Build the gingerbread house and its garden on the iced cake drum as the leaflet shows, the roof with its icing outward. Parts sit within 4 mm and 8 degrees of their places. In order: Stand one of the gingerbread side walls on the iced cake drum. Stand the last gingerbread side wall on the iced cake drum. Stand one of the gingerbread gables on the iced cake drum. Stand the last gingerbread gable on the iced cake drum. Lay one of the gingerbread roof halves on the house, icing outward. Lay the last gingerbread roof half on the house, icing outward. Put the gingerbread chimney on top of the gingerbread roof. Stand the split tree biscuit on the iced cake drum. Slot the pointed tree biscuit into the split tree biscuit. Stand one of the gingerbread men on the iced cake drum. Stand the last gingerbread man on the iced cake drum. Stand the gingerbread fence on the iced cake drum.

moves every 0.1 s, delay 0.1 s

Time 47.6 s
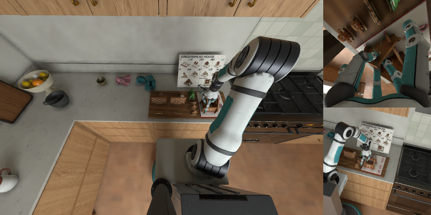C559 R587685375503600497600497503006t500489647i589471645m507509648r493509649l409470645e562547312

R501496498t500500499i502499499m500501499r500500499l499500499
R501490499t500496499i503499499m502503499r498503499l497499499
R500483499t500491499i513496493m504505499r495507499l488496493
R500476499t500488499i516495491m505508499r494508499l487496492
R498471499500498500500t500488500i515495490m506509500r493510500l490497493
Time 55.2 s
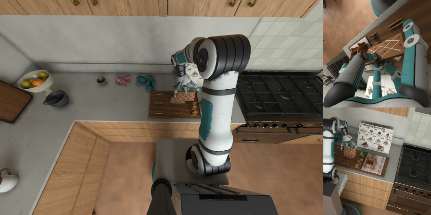C559 R544660377534589469501532595002t500492646i589471645m506508647r494508647l411471646e536546314

R554509489493501501500
R554507489493501501500
R554508488493500502500
R554509488494500502500m488485488
R554510488495501502500
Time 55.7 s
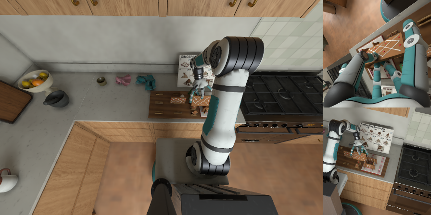C559 R573665372531585457501545589002t500492646i589471645m506508647r494508647l411471646e548549318

R553511490495501502500
R544511493496500502500
R530511496497500501500
R516508498
R506503499
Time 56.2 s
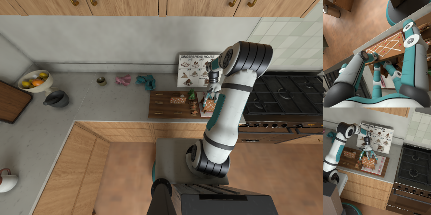C559 R597672367527582450500552585002t500492646i589471645m506508647r494508647l411471646e560555323

hold
hold
hold
hold
hold
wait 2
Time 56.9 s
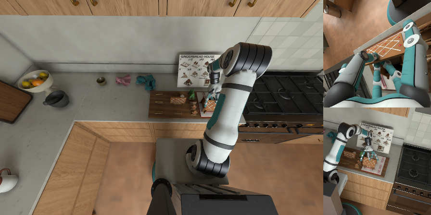C559 R599673367527582449500552585002t500492646i589471645m506508647r494508647l411471646e561556324

hold
Rt501522483m488486489r514482484
R499500499
hold
R500499499
hold
R500499500
